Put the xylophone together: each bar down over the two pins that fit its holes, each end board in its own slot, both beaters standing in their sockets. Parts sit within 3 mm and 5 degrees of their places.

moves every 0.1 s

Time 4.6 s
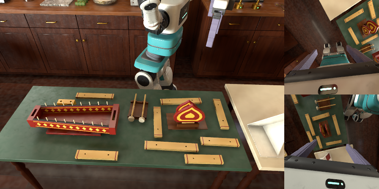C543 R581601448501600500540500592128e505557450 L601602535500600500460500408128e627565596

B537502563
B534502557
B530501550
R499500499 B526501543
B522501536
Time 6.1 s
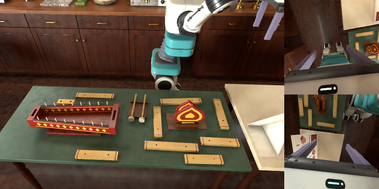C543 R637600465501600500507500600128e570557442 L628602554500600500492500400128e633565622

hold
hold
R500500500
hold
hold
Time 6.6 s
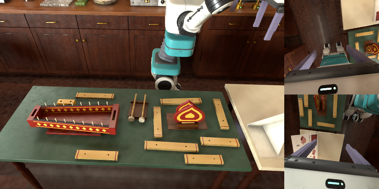C543 R636600464501600500508500600128e569557441 L628602553500600500492500400128e634565621

hold
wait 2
R500500497500502500500
R500500493500506499500
R500500488500510498500
R500500482500514498500e491499499
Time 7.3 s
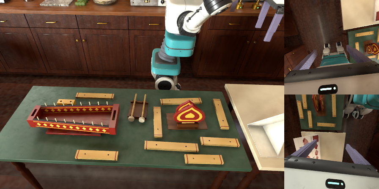C543 R636600461503600500519500598128e568558440 L628602553500600500492500400128e634565621

R500500476499518498500e489499500
R498500471499522497500e487501499
R497501466500525497500e484503497
R494502461500529496500e483503497
R491504456500532496500e481504497
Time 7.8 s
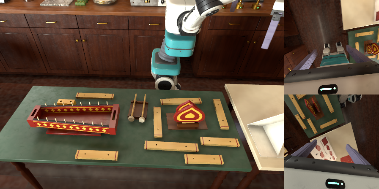C543 R635601445508600498557498582128e560559439 L628602553500600500492500400128e634565621

R488506453501534496500e480506496
R485508450502536496500e479507496
R480511447502539496500e479509496
R476514446502540496500e478510496
R472517447503540497500e479511496
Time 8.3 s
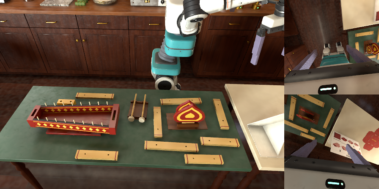C543 R626606417513599495596489525128e548564437 L628602553500600500492500400128e634565621

R469521448503541498500
R466525450503541498500
R463529453504540499500
R461532458504539500500e483518495
R462535462504538500500e484519495
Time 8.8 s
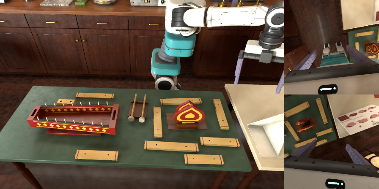C543 R605623389512599494582487444128e538572434 L628602553500600500492500400128e634565621

R462537466504536501500e486518496
R463537471504534502500e489517496
R465537476503531502500e489517497
R467536481503528503500e491516497
R469535485503526503500e493514497
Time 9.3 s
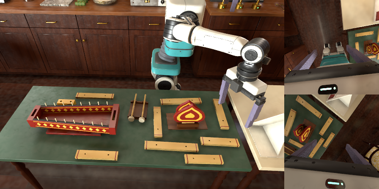C543 R586643375505600497535495407128e531582432 L628602553500600500492500400128e634565621

R473532488503523503500e494514498
R477529491502520503500e495513498
R481525493501517503500e496511498
R483520495501514503500e497509498
R487516497501510502500e498508498
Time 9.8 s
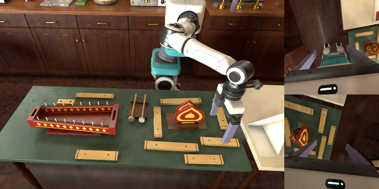C543 R575657370500600500502500400128e529589431 L628602553500600500492500400128e634565621

R491512498501507502500
R495507499500504501500
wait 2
R500500500500500500500
hold
R500501500500500500467
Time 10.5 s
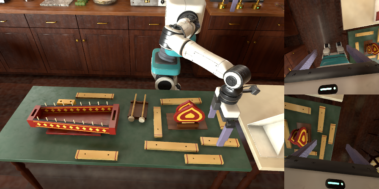C543 R573660370499600500497500400128e528590431 L628602553500600500492500400128e634565621

R501508501
R501518502500500500460
R502532502500500500460
R502544501500500500460
R501552499500500500475
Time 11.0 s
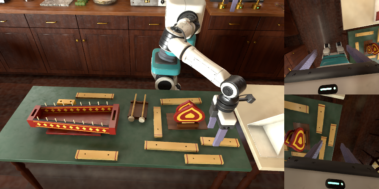C543 R574671371499600500497500400078e529593430 L628602553500600500492500400128e634565621

R499556498500500500500
R499554498e511517492
R500548499e512517492
R500536500
R499524500
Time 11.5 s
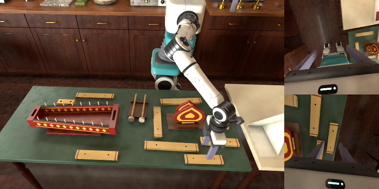C543 R574700370499600501497500400063e535600426 L628602553500600500492500400128e634565621

R499512500
hold
hold
hold
hold
R500508500
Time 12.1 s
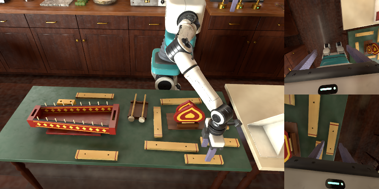C543 R573703370499600500497500400063e536601425 L628602553500600500492500400128e634565621

R501518501
R502525501
R501527500
R500523500
R501516500
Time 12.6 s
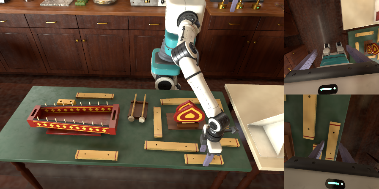C543 R574715370499600500497500400063e542605423 L628602553500600500492500400128e634565621

R500508500
hold
hold
R500499500500500500460
R500500500500500500460
R500500500500500500460
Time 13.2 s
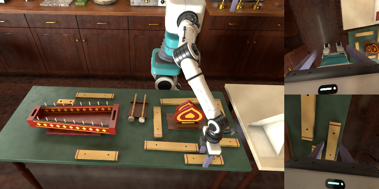C543 R574717370499600500497500400063e543606423 L628602553500600500492500400128e634565621

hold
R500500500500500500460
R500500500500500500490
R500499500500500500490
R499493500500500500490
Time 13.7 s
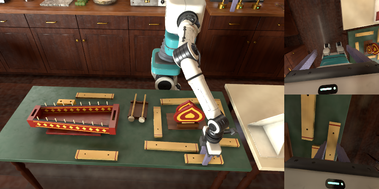C543 R574717370499600500497500400041e543606423 L628602553500600500492500400128e634565621

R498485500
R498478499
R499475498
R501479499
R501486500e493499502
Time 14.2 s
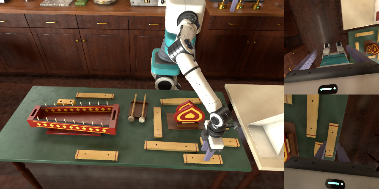C543 R573706370499600500497500400036e538602425 L628602553500600500492500400128e634565621

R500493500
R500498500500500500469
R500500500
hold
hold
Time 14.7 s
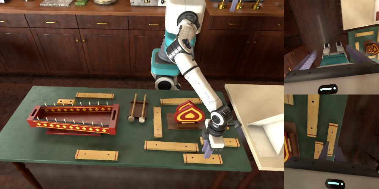C543 R573705370499600500497500400012e537602425 L628602553500600500492500400128e634565621

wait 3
R500500500500500500540
R500500500500500500540
R500500500500500500540
R500500500500500500540
R500500500500500500540
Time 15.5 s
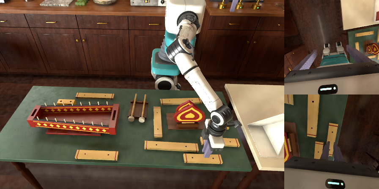C543 R573705370499600500497500400027e537602425 L628602553500600500492500400128e634565621

R500500500500500500540
R500500500500500500525
hold
hold
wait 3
R500508502
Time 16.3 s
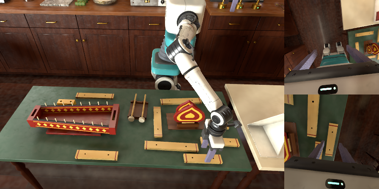C543 R573705370499600500497500400063e537602425 L628602553500600500492500400128e634565621

R500516503501501500500
R500522502
R500524501
R500521501
R499514501
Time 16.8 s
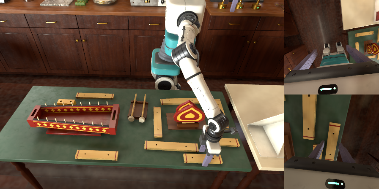C543 R573717371499600501496501400063e542605423 L628602553500600500492500400128e634565621

R499507501
hold
R500500500
R500500500500500500460
R500500500500500500460
R500500500500500500460
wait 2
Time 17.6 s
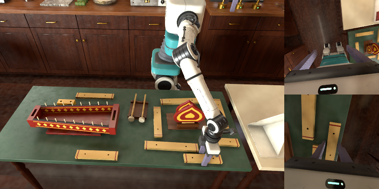C543 R573718371499600501496501400042e543606423 L628602553500600500492500400128e634565621

R500500500500500500460
R500499500500500500490
R500493500500500501490
R500486500500500501490
R500479499
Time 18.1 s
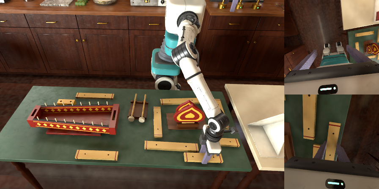C543 R573715371498600501496501400041e541605424 L628602553500600500492500400128e634565621

R500475499
R500479500
R499485500
R500492500
hold
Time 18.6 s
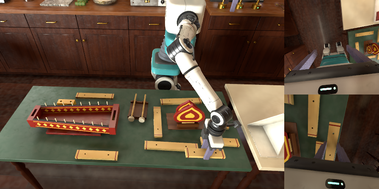C543 R573705371498600500496500400041e537601425 L628602553500600500492500400128e634565621

hold
hold
R500491500
R500481500e491497503
R500471501
